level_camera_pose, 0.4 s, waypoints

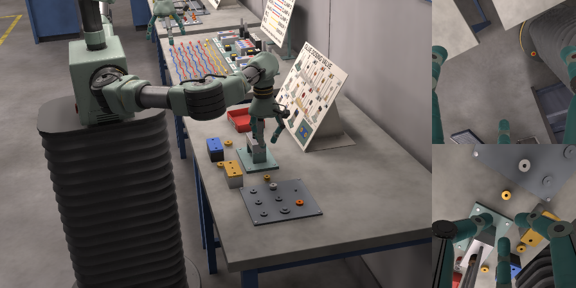R 99 727 1429, 0 100 0, -98 0 -17, 32, tips 0 -25 147, 21 12 147, -21 12 146. L -233 540 2026, 0 100 0, 25 0 -97, 142, tips 0 82 147, 71 -41 147, -71 -41 147. Base. Camera 864, -3 45 89, 100 7 0
R525682607500600500402500483032t500500500i500500500m500500500 L442635756500600500525500403142t500500500i500500500m500500500 B500500500

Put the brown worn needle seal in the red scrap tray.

R523660618500600500402500483033
